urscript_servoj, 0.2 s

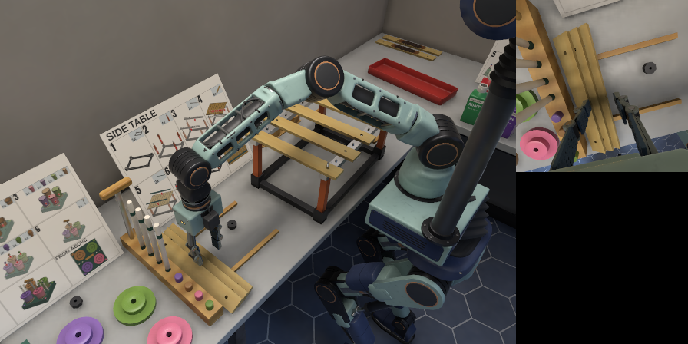R joints -36 58 48 67 -42 74 82, 340 528 55, 0 -5 -100, 0 -100 5, 52. Torso joints 275. Base. Camera -172 908 880, 49 -55 -67, -75 -67 0
servoj([-0.6288, 1.0118, 0.8340, 1.1697, -0.7258, 1.2934, 1.4297])
rq_move(158)
set_torso([0.275])
set_base([0.000, 0.000, 0.0000])

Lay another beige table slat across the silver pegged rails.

servoj([-0.6416, 1.0204, 0.8306, 1.1451, -0.7253, 1.3048, 1.4247])
rq_move(164)
set_base([0.000, 0.000, 0.0002])
